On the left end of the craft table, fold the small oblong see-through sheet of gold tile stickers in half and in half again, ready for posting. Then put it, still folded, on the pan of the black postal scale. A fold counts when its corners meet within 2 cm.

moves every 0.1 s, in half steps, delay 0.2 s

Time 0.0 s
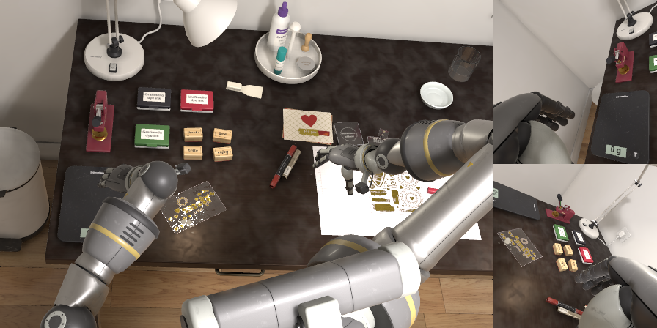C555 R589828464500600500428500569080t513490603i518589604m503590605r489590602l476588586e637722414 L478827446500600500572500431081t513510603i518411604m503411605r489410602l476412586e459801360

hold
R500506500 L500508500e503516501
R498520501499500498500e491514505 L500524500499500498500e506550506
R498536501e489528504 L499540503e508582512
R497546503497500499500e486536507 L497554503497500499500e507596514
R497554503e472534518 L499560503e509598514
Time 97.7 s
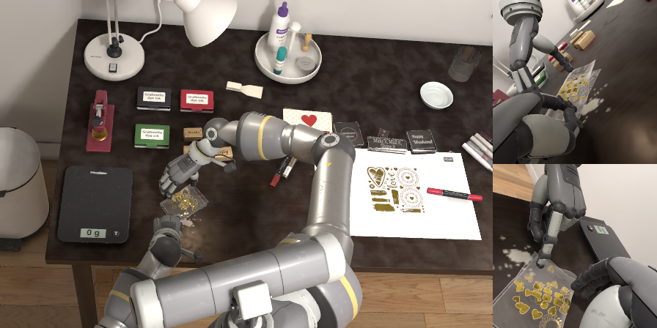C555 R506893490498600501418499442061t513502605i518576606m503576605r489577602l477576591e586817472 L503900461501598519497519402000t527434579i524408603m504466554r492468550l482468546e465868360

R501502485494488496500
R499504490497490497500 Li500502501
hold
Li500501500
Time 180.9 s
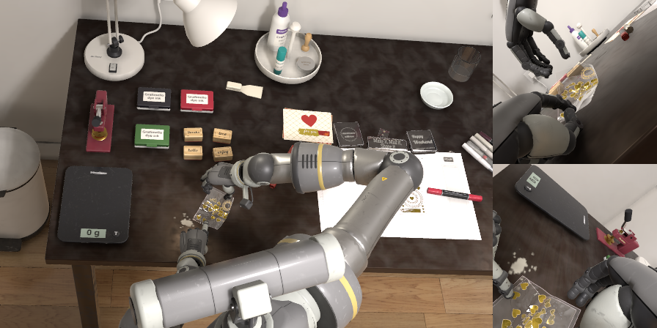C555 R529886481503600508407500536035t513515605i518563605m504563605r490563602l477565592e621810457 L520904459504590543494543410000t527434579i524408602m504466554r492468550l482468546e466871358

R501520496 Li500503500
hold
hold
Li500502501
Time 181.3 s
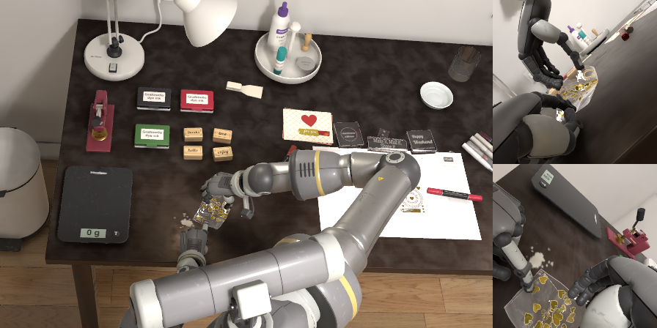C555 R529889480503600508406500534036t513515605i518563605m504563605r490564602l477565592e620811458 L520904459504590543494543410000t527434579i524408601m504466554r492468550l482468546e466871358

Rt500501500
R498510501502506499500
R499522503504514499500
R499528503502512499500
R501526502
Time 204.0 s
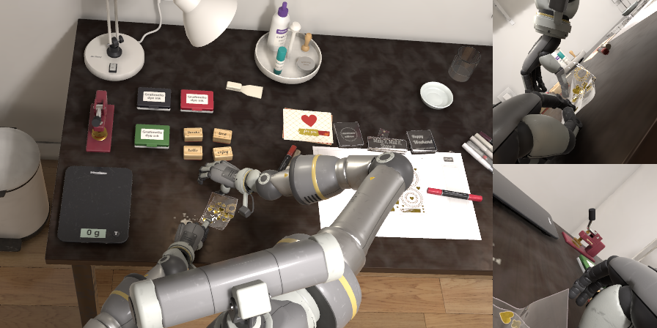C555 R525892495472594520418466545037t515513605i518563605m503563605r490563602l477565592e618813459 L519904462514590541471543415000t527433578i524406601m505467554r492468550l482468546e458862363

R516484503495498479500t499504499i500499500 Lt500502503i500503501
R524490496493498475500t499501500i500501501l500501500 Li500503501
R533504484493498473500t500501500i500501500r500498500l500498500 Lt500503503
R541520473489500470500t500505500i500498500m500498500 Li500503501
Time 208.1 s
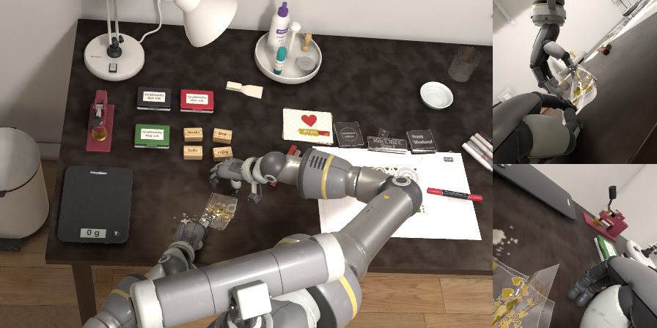C555 R533894494483599500412485544036t513515604i518564605m503564605r490564602l476565592e625826451 L519904462515590541471543415000t528435580i525408602m505467554r492468550l482468546e457861364

R490506484484496521500e502514493 Lt499502503
R490498478488496513500 Li499502501
R490494478491498505500
R491488482497500497500
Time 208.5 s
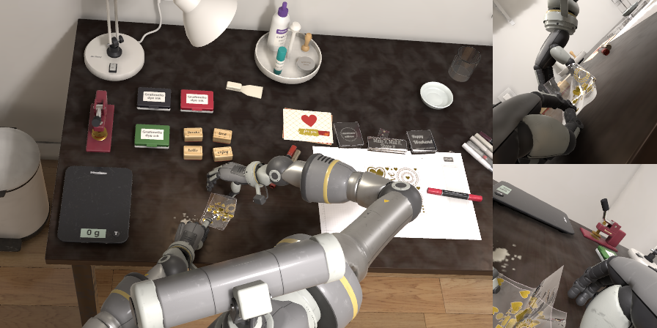C555 R530895490470595490413477544036t513515604i518564605m503564605r490564602l476565592e625828450 L519904462515590541471543415000t527434580i524408602m505467554r492468550l482468546e457861364

R493486486502502489500
R493488486507502483500
R490490484510502480500 Lt500502502
R490494482513506476500
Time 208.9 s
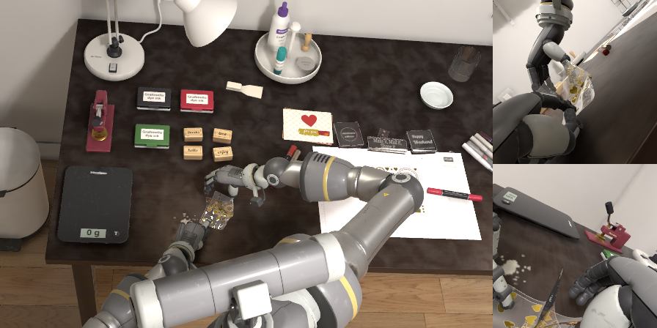C555 R529892487477597492412483544036t513515604i518564605m503564605r490564602l476565592e624821453 L519904462515590541471543415000t527434580i524408602m505467554r492468550l482468546e457861364

R490496484515510476500
R493498492509508484500 Lt499503501
R497500499504504494500
hold
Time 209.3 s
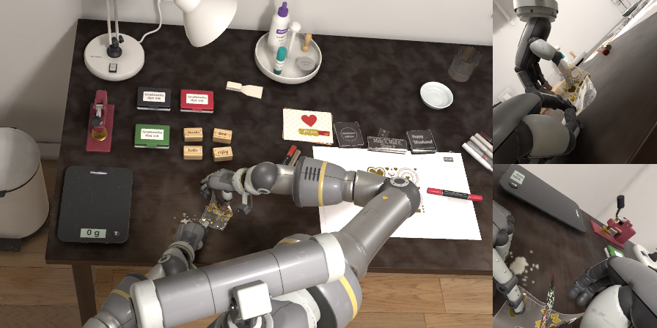C555 R527891484493600501413493548036t512515604i518564605m503564605r490564602l476565592e624828451 L519904462515590541471543415000t527435579i524408602m505467554r492468550l482468546e457861364

hold
R498504501497514492500 Lt500502503
R497506499493528486500 Li500503500
R497506497490532484500
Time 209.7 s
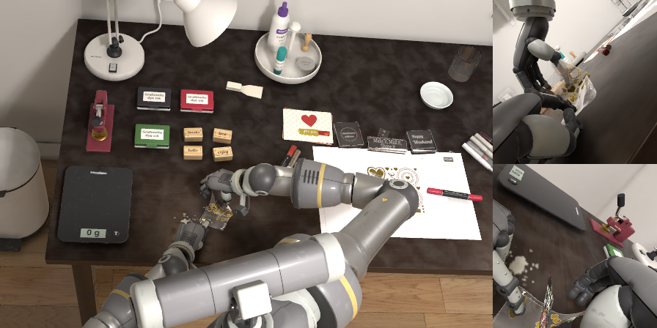C555 R528892484496600501415495552036t512515604i518564605m503564605r490564602l476565592e623830451 L519904462514590541471543415000t527435578i524408602m505467554r492468550l482468546e457861364

R497504499490530484500 Lt500502503
R500504500491530486500
R501504502490532491500t500502500i500498500m500498500r500499500l500499500 Li500502501
R503504501488532491500t501505500r500496500l500496500 Lt500502503
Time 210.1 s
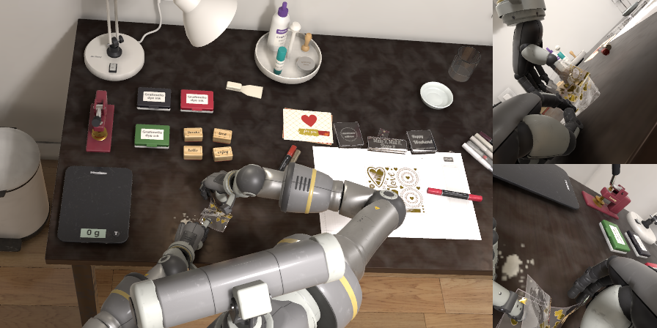C555 R528893483507599493432510573036t512515604i518564605m503564605r490564602l476565592e618840450 L519904462514590541471543415000t527434579i524408601m505467554r492468550l482468546e457861364

R505504502488530491500t500501500i500499500r500498500l501500500
R506504500491526493500r500497500l500498500
R506502498494520494500t501504499i500497499m500498499r500495500l500495500 Li500502501
R503500497t501501500i500499500m500498500r500498500l500500499
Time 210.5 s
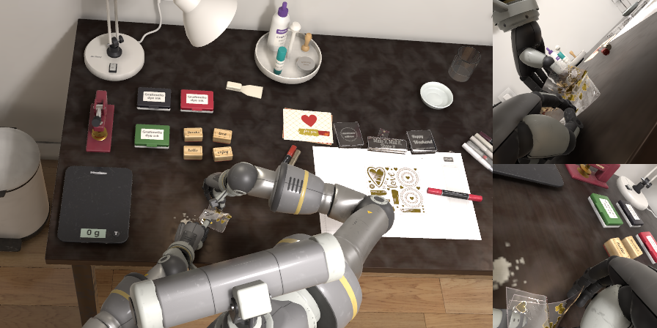C555 R529893483510598483450519585032t512517604i518562605m503562605r490560602l477563592e614845450 L519904462514590541471543415000t528434579i524408602m505467554r492468550l482468546e457861364

R503500497497502499500t500504500i500496500m500495500r500498500l500498500
Rt501500500i500501500m500501500r500499500l500498500
Rt501506499i500497499m500499499r500497500l500495500
Rt500501500i500498500m500498500r499500500l500499500 Li500502502
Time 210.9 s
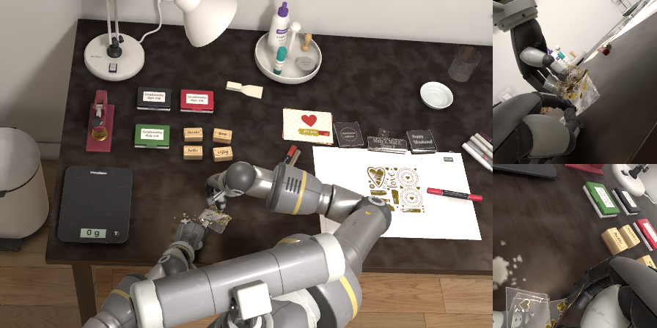C555 R529893482510598481453521585026t512520604i517560605m503560605r490557602l476559592e613845450 L519904462514590541471543415000t528434579i524408602m505467554r492468550l482468546e457861364

Rt500502500i500499500m500499500r500498500l500498500
Rt501505499i500498500m500498500
Rt501510497i500495499m500497499r500497500l500497500 Li500501500
hold
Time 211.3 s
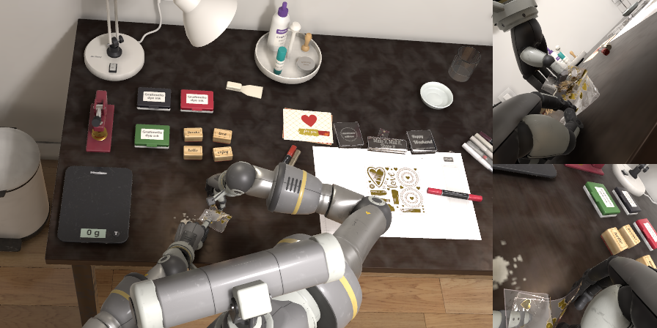C555 R529893482510598481453521585022t512524604i517558605m503558605r490555602l476557592e613845450 L519904462514590541471543415000t528434580i524407602m505467554r492468550l482468546e457861364

Rt501506499m500497500r500498500
Rt501501500i500499500l501498500 Li500503501
Rt500488503i500504501m500502501r500504500l501504500
R500502500503498501500t499486504 Lt499503502i500504501
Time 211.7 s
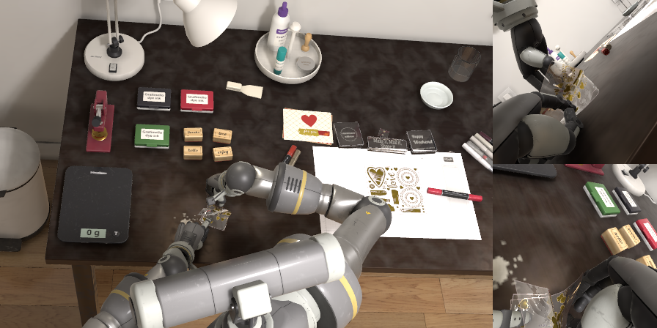C555 R529893482510598481453521585010t513531602i517553604m503554605r490553602l477554592e613845450 L519904462514590541471543415000t528434579i524407602m505467554r492468550l482468546e457861364

R499500496513490506500t499486503i500503501l500504500
R499496492522482509500t500491501 Li499504501
R499496492520480510500
R500498494516482509500t501498500
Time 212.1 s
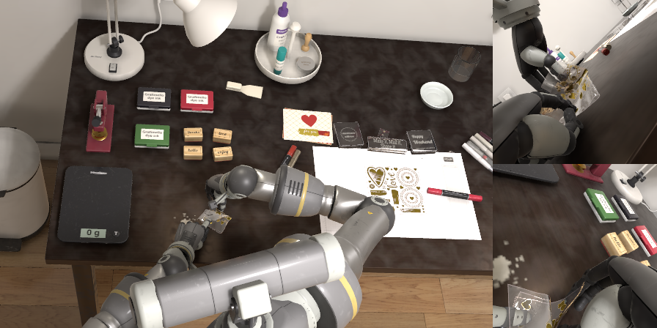C555 R529892481508599491446511583027t512518605i517557605m503557605r489557602l477559592e617843449 L519904462515590541471543415000t527435579i525408602m505467554r492468550l482468546e457861364

R501500496513484508500t501500500 Lt500502503
R501498497513484508500t501502500
R501500496513478506500t501503500
R501500496510470503500t501503500 Li499502501
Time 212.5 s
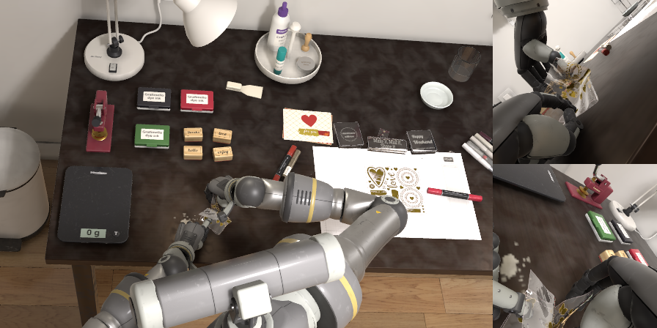C555 R529892481501600503435498576028t512517605i517557605m503557605r489557602l477559592e622839448 L519904462515590541471543415000t527435579i524408602m505467554r492468550l482468546e457861364

R498500494507468502500t501503500
R498502494504472499500t501503500
R499504496503476497500t501503500 Li500503501
R499504496501480496500
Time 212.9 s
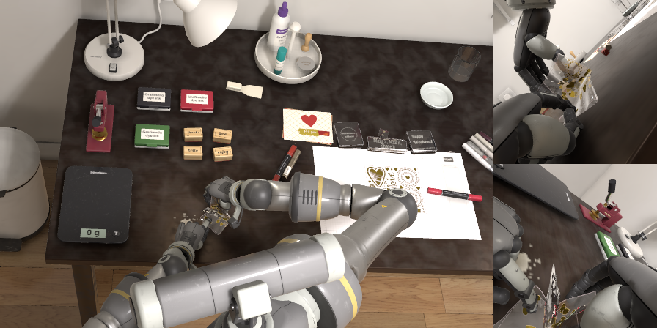C555 R529892479499600509419494559024t513520605i517557605m503557605r489557602l477559592e624831449 L519904462515590541471543415000t527434579i524408602m505467554r492468550l482468546e457861364

R497504497501486496500
R497504497502490495500
hold
hold
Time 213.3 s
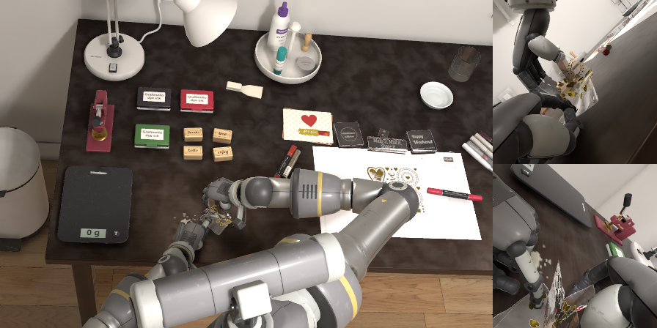C555 R529893479501599511413496549023t513522605i517557605m503557605r489557602l477559592e624829451 L519904462515590541471543415000t527435579i524408602m505467554r492468550l482468546e457861364

R499502503499514503500t500500499m500501500r500501500l500501500
R499502503498528505500
R501500504498532505500
R502498506500532506500
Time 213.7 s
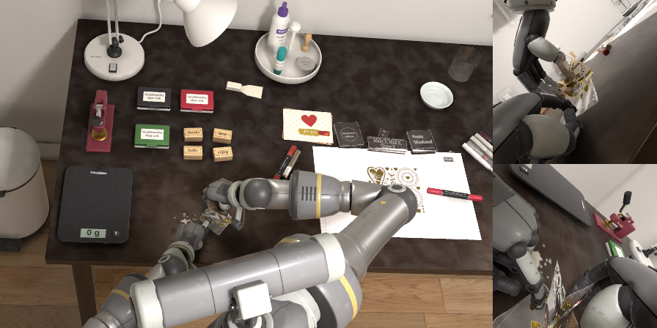C555 R529893479501600510420495560023t513522604i517557605m503558605r489558602l477560592e624833449 L519904462515590541471543415000t527435579i524408602m505467554r492468550l482468546e457861364

R499500504502532506500
R498502501503532503500
R496500501503530503500
R496502499503528503500 Li500502501
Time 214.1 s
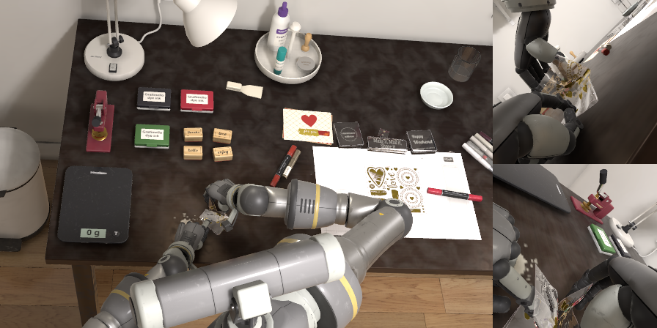C555 R529892479500599511435491575023t512521604i517557605m503558605r489558602l477560592e622843445 L519904462514590541471543415000t527435579i524408602m505467554r492468550l482468546e457861364

R494506500503520501500t501500501
R493510498502510499500
R497510499t501499501
R500510500
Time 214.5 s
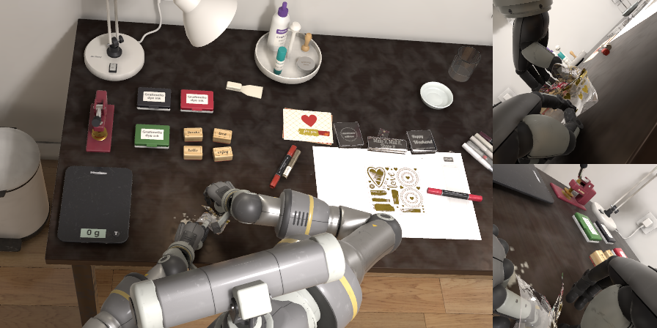C555 R527893479500599513447489584023t512521605i517557605m503558605r489558602l477560592e619851442 L519904462514590541471543415000t527434579i524408602m505467554r492468550l482468546e457861364

R501508502t502499500
hold
hold
hold
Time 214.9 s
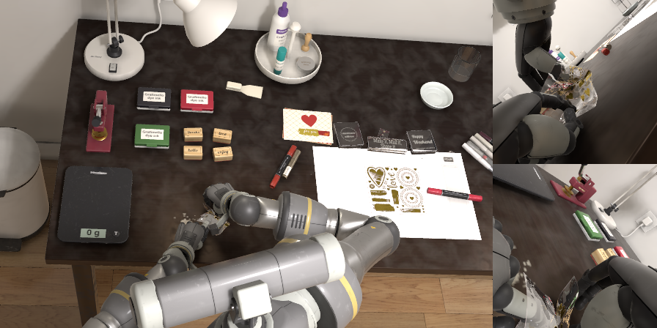C555 R528894479500599513447489584024t512521605i517557605m503558605r489558602l477560592e619851441 L519904462514590541471543415000t527434579i524408602m505467554r492468550l482468546e457861364

R504496505497496499500t502499500i500501500m500501500r500501500l500501500
R507488508495492498500t502498500i500502500l500502500
R508478512497488497500m500502500r500502500e515452524
R511470513497484497500t500498500m500501500e518440528
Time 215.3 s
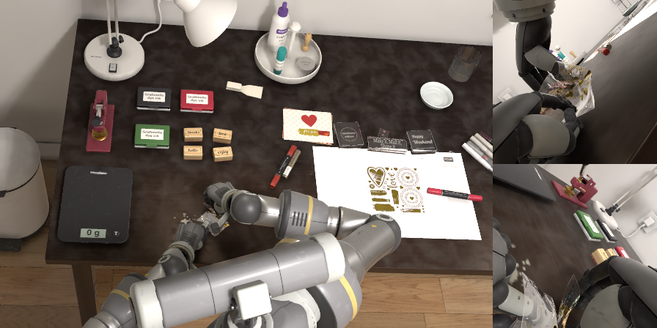C555 R528893480501599511444491583025t514520605i517558605m503558605r489559602l477561592e620848443 L519904462514590541471543415000t527434579i524407602m505467554r492468550l482468546e457861364

R511462507496480495500t499498500i500502500m500502500r500502500l500502500 Li500503501
R509460497495478493500t499499500
R503458484497478491500l500501500
R500464477497480491500
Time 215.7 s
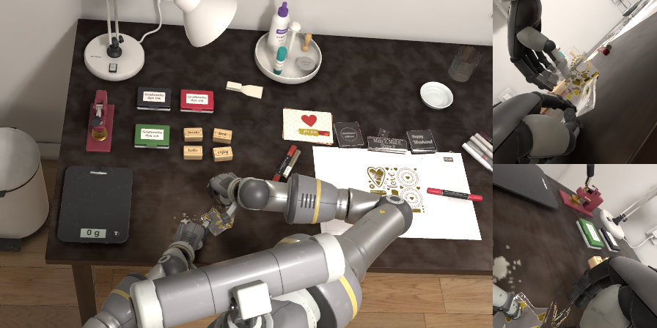C555 R531885481503600509433496574030t513518605i518560605m503560605r489561602l477563592e624834449 L519904462515590541471543415000t527434579i524408602m505467554r492468550l482468546e457861364

R498478484498488494500
Li500503500
hold
hold
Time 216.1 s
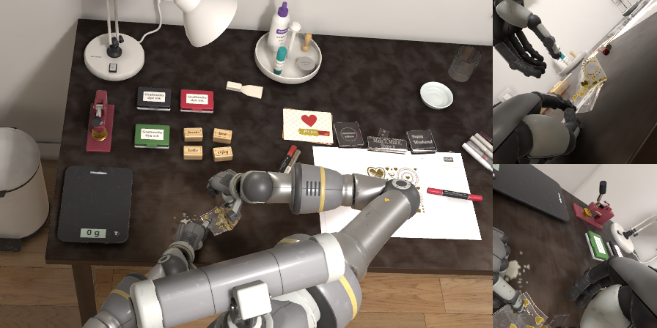C555 R531880477507599508426500567030t513518605i518561605m503561605r489561602l477563592e624827451 L519904462514590541471543415000t527434579i524408602m505467554r492468550l482468546e457861364

hold
R504506488505486502500t499499500i500501500m500501500r500501500l500501500 Li499502501
R508512474509472507500e526470484
R510522475510470509500t500497500i500503500m500503500r500503500l500503500e532498470
R514530486508476510500t500499500i500501500m500501500r500501500l500501500e532514463
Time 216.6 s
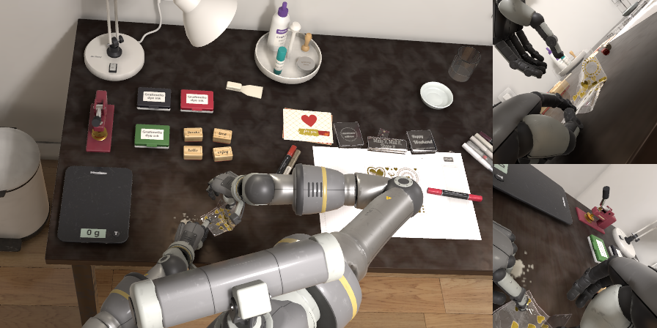C555 R532882474502599513418494557032t512517605i518562605m503562605r489562602l477564592e627823450 L519904462514590541471543415000t527434579i524408602m505467554r492468550l482468546e457861364

R523526505503492509500t500497500i500503500m500503500r500503500l500503500e531524457 Li500502501
R534518518500508506500t500499500i500501500m500501500r500501500l500501500
R537520521497520503500t500497500i500503500m500502500r500502500l500503500
R533524520494526500500 Li500502502
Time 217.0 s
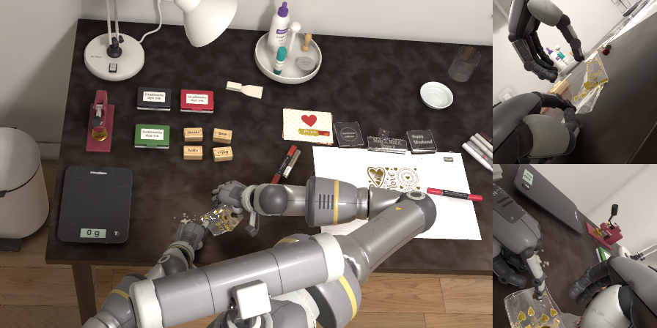C555 R537886475496599515416488553036t512515605i518564605m503564605r489565602l477566592e633828441 L519904462515590541471543415000t527434579i524408602m505467554r492468550l482468546e457861364

R524528519489528498500i500501500
R516532516486526496500
R510530511488522496500 Li500502501
R505528507490518497500 Li500503501
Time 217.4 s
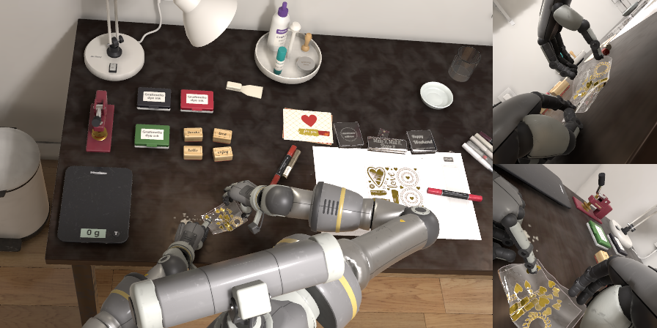C555 R543893479500600507429495571039t512513605i518565605m503565605r489565602l477568592e634833438 L519904462514590541471543415000t527434579i524407602m505467554r492468550l482468546e457861364

R501524504491510499500
R503520503494504500500
R503512501 Li500503500
hold
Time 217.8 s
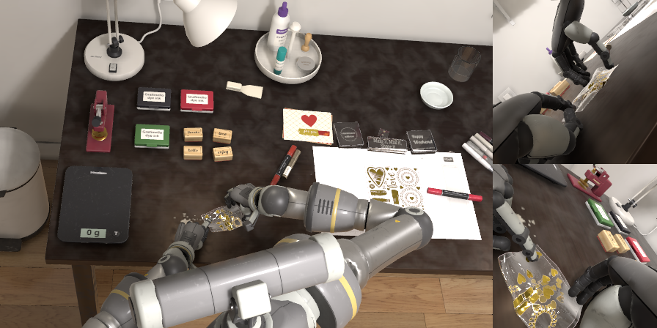C555 R543897479501600502434499575040t513513605i518565605m503565605r489565602l477568592e632835438 L519904462514590541471543415000t527434579i524407602m505467554r492468550l482468546e457861364

hold
Rm500501500 L496500501496504501500t500503503i499503501
L494492500495508504500
L482488498495516504500
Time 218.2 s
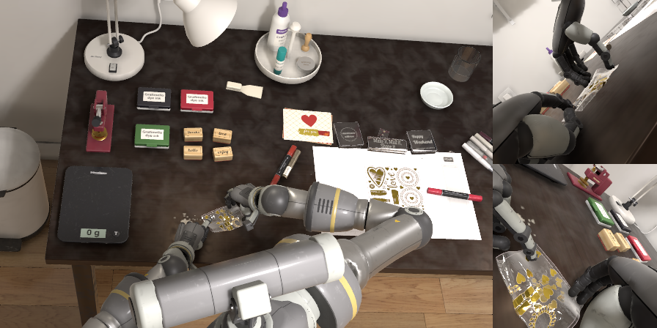C555 R543897479501600502434499576040t512513605i518565605m503565605r489565602l477568592e632835439 L519904462515591540470542414000t527435580i524408602m505467554r492468550l482468546e457860365

L473488495496526501500t500499499
L466490495496530501500t500498498i501500500
Rt500501500 L466492495494528502500i501499500
L477494495496516501500i500498500
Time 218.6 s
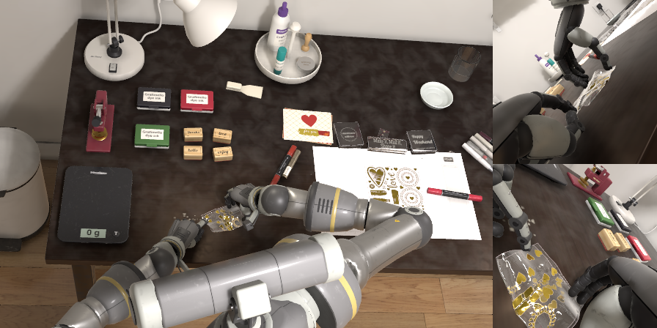C555 R543897479501600502434500576040t512513605i518566605m503566605r489565602l477568592e632835439 L514901461519592534455539420000t527436581i524410602m505467554r492468550l482468546e448846370

Lt500499499
L499500498
hold
hold
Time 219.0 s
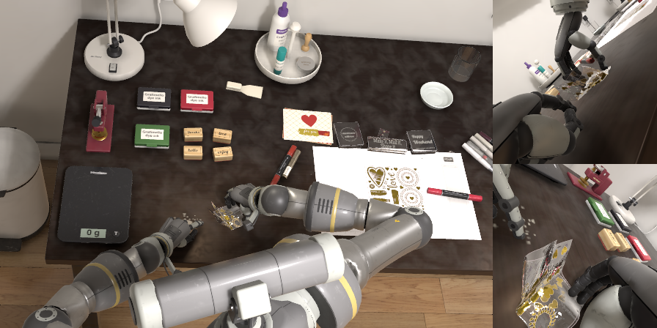C555 R543897479501600501435500576040t512513604i518566605m503566605r489565602l477568592e632835439 L511900460521593531449538423000t527435580i524408602m505467554r492468550l482468546e445838372

hold
L517502513
Rt501501500 L536502523
R503508501 L541500526
L535500522
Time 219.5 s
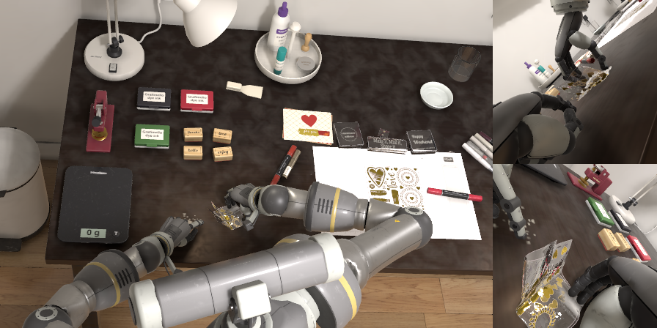C555 R543897479501600502435499576040t512513604i518566605m503566605r489565602l477568592e632835439 L514900462521593531449538423000t527435580i524408602m505467554r492468550l482468546e448838375

L529502517
L524502513
L519500510
Rt500502500 L513500508500502500500
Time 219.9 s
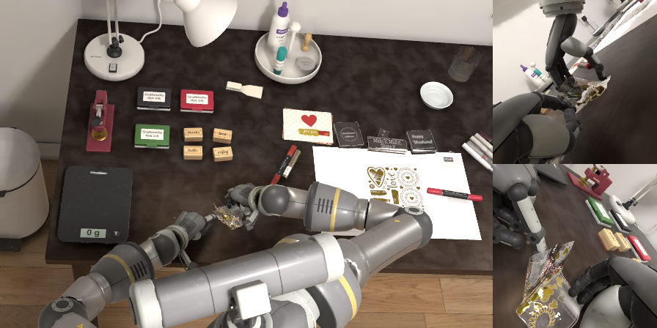C555 R543897479501600502434499576040t513512604i518566605m503566605r489565602l477568592e632835439 L521900466521593531449537423000t527435580i524408602m505467554r492468550l482468546e453840379

L508500506
Li501500499
hold
hold
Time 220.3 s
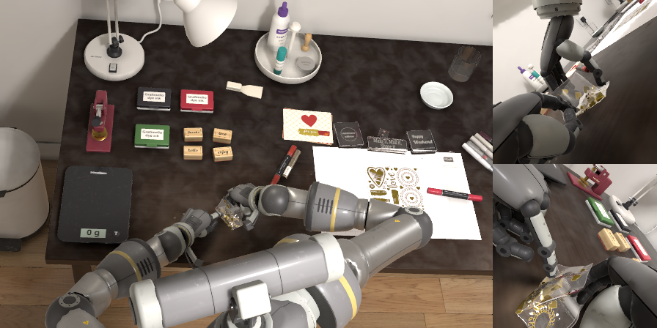C555 R543897479501600502434499576040t513513604i518566605m503566605r489565602l477568592e632835439 L523900467521593531448538423000t527434580i523408603m505467554r492468550l482468546e455840381

hold
L503502503
Rt499502500 L508502506e510510499
L511502507i501499500
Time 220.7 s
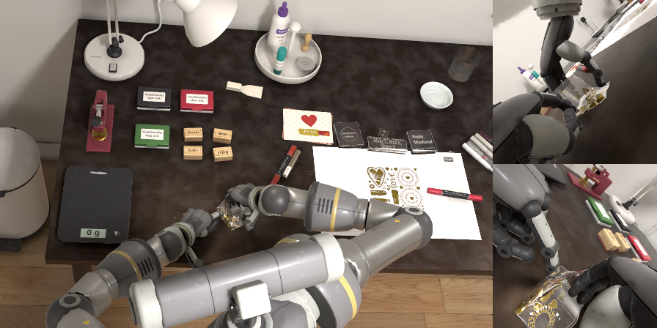C555 R543897479501600502434499576040t513513604i518566605m503566605r489565602l477568592e632835439 L524900467521593531448538423000t527435580i524408602m505467554r492468550l482468546e455840381

Rm500500501 L510502505
Rt500502501 L508502504
hold
L501500502
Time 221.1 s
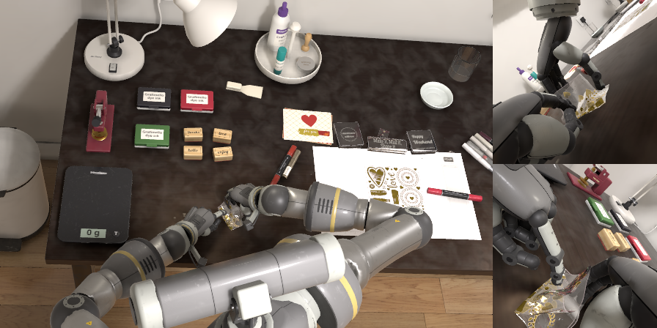C555 R543897479501600502435499576040t513512605i518566605m503566606r489565602l477568592e632835439 L526900468521593531448538423000t527434580i524407602m505467554r492468550l482468546e457841381

Rt500503500
R502510499501500502500
R501508497509500507500 Li501501500
R503506497515500512500t500502499i500501500m500501499r500502500l500501500
R502506499512500511500t500500499i500503500m500503499r500503500l500502500
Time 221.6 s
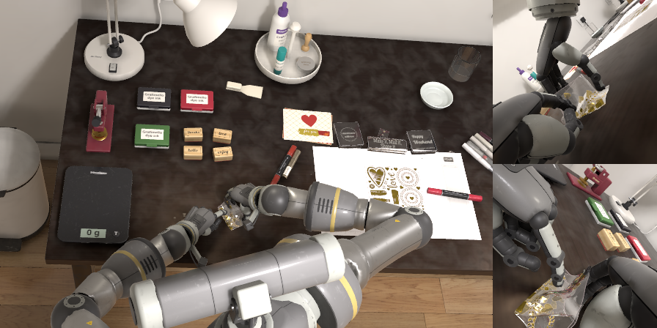C555 R543897479500600502435498576040t512512605i518566605m503566606r489565602l477568592e633837437 L526900468521593531448538423000t527434580i524407602m505467554r492468550l482468546e457841381

R499506504506500506500t500501499i500501500m500501499r500501500l500501500 L501502502i500500501e502512495
R498506505t501498500i500504500m500504500r500504500l500503500
R498506505503500501500i500502500m500501500r500502500l500502500 L501504502
R498506505t501496501i500505500m500505500r500505500l500505500 L503504503e506510498
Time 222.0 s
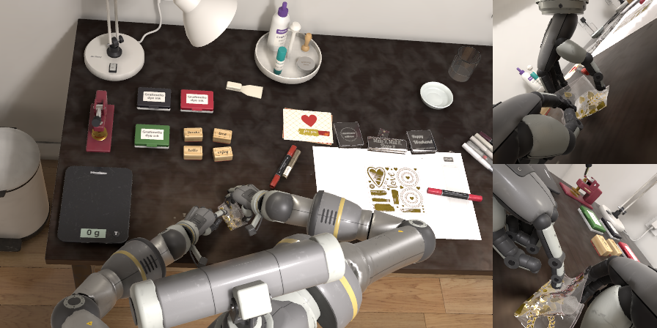C555 R543896480494599509435489575045t512510604i518568605m503568605r489568602l477570592e634839433 L526900469521593531448538423000t527434580i524407602m505467554r492468550l482468546e457843380

R498506505t501499501i500501500m500501500r500501500l500501500 L505506502e507516495
R498506505t502497501i500504500m500504500r500504500l501500500 L503506503i500500499
R498508505i500501500m500501500r500502500l501501500 L503506503
R498508505t502496500i500505500m500505500r500505500l501503499 L505508502e508514497
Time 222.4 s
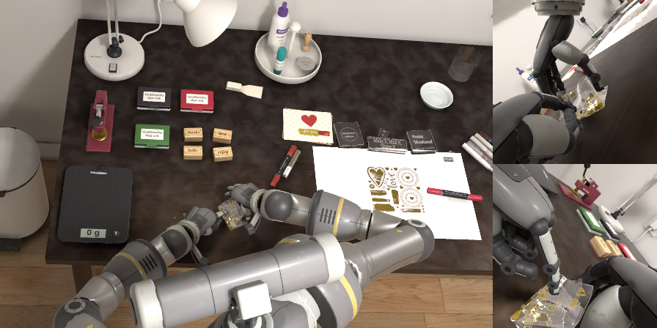C555 R542896481494599509435489575052t512506605i518571605m503571605r489571603l477573592e633840434 L526901469521593531448538423000t527434580i524408602m505467554r492468550l482468546e458845380

R497508503t501494500i500505500m500506500r500505500l500505498 L505510502e509518495
Rm500505500l500504498 L501510502e507514495
Rt502496500l499505498 L501510502e507510495
Ri500501500 L501510502i500501501e507510495
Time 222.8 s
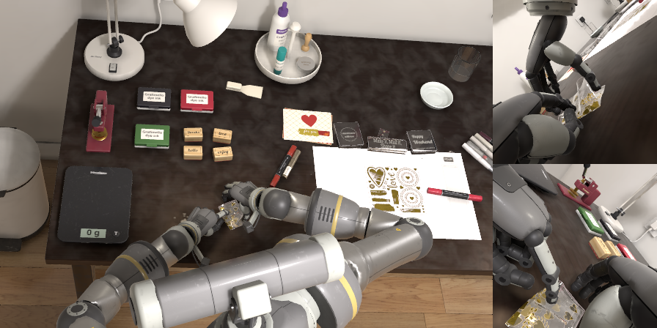C555 R541896482494599510435489575064t512501605i518577605m503578605r489577603l478575592e633840435 L527902469521593531448538423000t527434580i524407601m505467554r492468550l482468546e460848379

R502508499t502497499 L501508502i500502501
hold
Li499504502
hold
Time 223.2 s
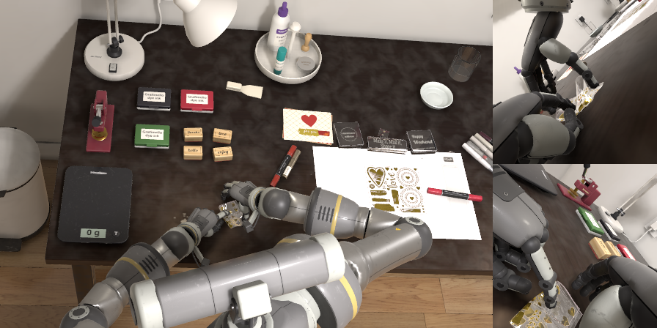C555 R541896482494599510435489575065t512500604i518578605m503578605r489578603l477576591e633840435 L528903470521592532448538423000t527434580i525406601m505467554r492468550l482468546e461849378

hold
R504500501t502499500 Li499505502
R508490504501504502500t501502500i500499500m500498500r500499500l499501500
R508478504500510500500t500504501m500499500r500496500l499499500
R509470501499516496500t499509501i500497500m500498500r500495500l500497501 Li499506502
R506470500495522493500t499504500m500497500r500499500l500498500e493498511
